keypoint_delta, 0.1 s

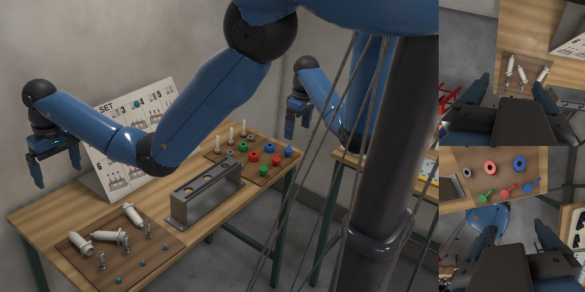R 280 729 1209, 0 100 0, 67 0 75, 94. L -397 665 859, 0 100 0, 67 0 75, 94. Base. Camera 1710, 1 55 83, 100 -2 0

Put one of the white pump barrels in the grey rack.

R499499497501500501501500501 L499500497501500501501501501 B509474508
